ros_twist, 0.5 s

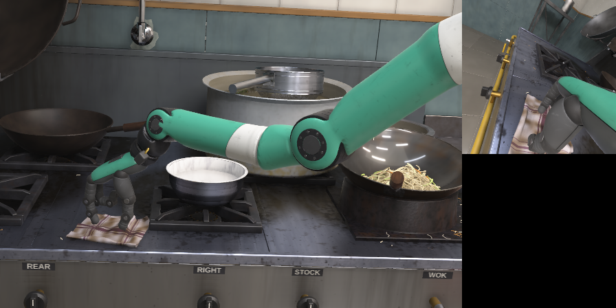R 849 152 848, 0 0 -100, 93 37 1, 30, tips 22 23 153, 23 93 155, 9 54 90. Camera -270 1067 1442, 62 -73 -29, -75 -66 6

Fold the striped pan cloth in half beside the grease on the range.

twist: {linear: {x: 0.018, y: -0.009, z: 0.025}, angular: {x: -0.01, y: 0.00, z: 0.00}}
gripper: {position: 0.056}
thumb: {thumb_x: 0.000, thumb_y: 0.002, thumb_z: 0.000}
index: {index_x: 0.000, index_y: 0.000, index_z: 0.000}
middle: {middle_x: 0.000, middle_y: 0.000, middle_z: 0.000}
